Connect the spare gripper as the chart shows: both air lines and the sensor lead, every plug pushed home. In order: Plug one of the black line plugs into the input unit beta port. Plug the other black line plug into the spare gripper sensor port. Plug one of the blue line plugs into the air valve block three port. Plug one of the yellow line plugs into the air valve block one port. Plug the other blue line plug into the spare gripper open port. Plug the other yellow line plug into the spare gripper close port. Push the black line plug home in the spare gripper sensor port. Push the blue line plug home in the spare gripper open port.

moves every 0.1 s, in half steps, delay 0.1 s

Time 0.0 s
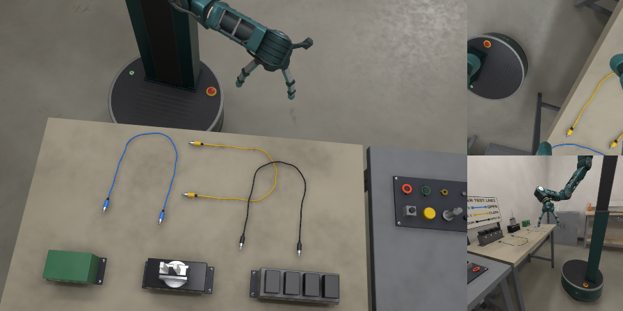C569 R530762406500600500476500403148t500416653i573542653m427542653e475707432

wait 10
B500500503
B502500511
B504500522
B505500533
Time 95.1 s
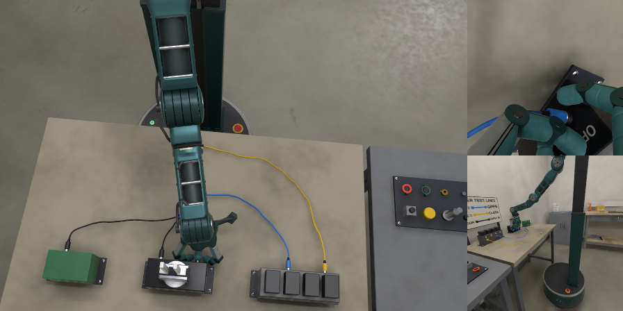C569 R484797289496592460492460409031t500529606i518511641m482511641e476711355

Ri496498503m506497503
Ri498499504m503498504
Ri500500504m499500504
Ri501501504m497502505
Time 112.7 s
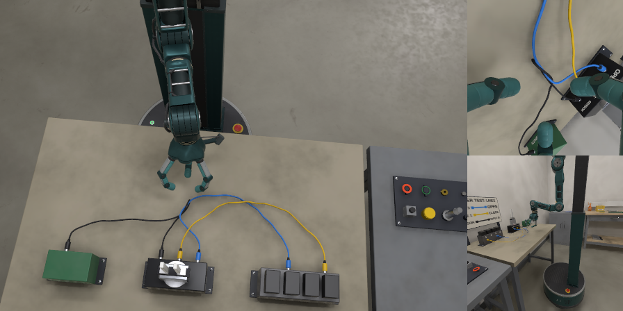C569 R475780334495581442495441419060t500462645i533519645m467519645e467733417

R500500498500500500500
hold
hold
hold
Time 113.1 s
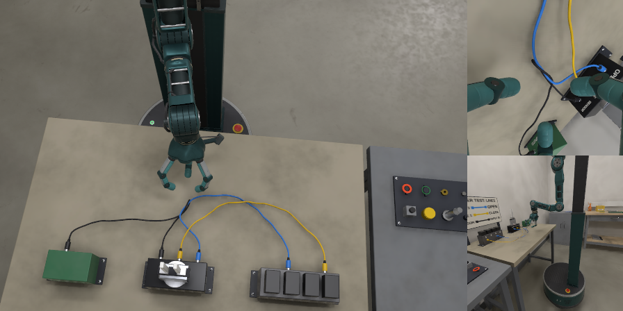C569 R475780333495581441494441419060t500462645i533519645m467519645e467733417

hold
R500500500
hold
hold
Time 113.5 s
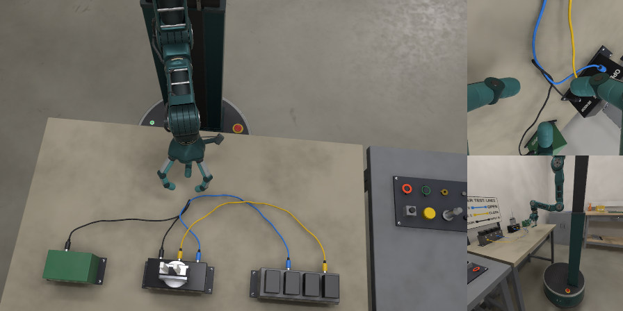C569 R475780333495581441494441419060t500462645i533519645m467519645e467733417

hold
hold
hold
hold
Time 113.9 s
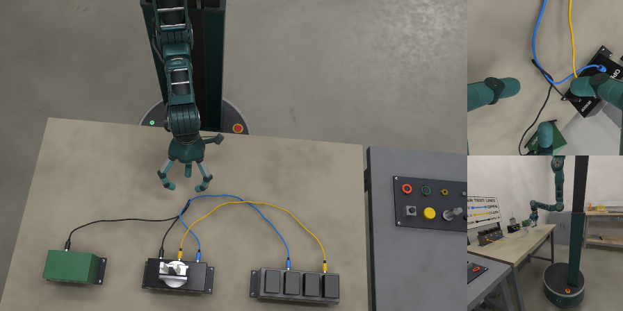C569 R475780333495581441494441419060t500462645i533519645m467519645e467733417

done
